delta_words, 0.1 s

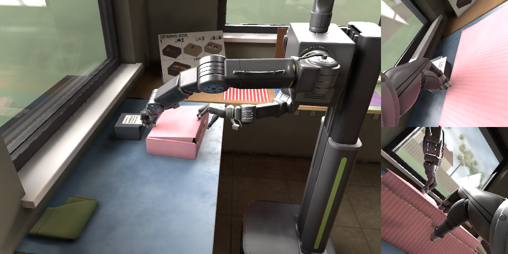R 36 647 1110, -73 67 16, -65 -75 14, 45, tips 8 -10 103, 18 46 106, 3 48 106, -10 45 102, -23 41 92. L -166 662 1093, -4 100 7, 48 9 -87, 0, tips 11 -56 95, 17 -34 102, 3 -39 102, -10 -42 102, -23 -44 91. Base. Camera 753, -1 52 85, 100 1 0

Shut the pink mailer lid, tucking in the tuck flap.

R down 9 tipaway 0 close 1t500500500i500498499m500500500r500500500l500500500 L right 1 down 4 tipaway 0t506486490i498512493m501503498r500500500l500500500 B500500500
